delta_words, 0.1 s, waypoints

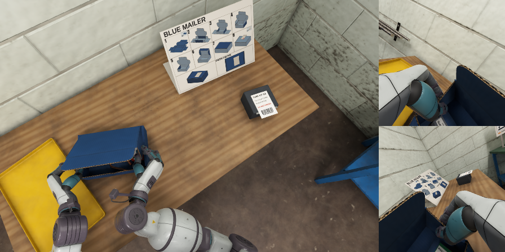R -185 858 196, -43 50 76, 87 -1 50, 0, tips 25 49 153, 28 69 156, 7 66 153. L -425 855 156, 23 50 84, 96 0 -26, 5, tips 21 -45 153, 24 -73 156, 6 -68 154. Base. Camera 978, 0 94 33, 100 0 0

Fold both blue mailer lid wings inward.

R left 1 down 3 ccw 1t500524491i500476490m499496498 L up 10 near 40 tipaway 0 open 13t500508500i504494497m500491500 B500500500
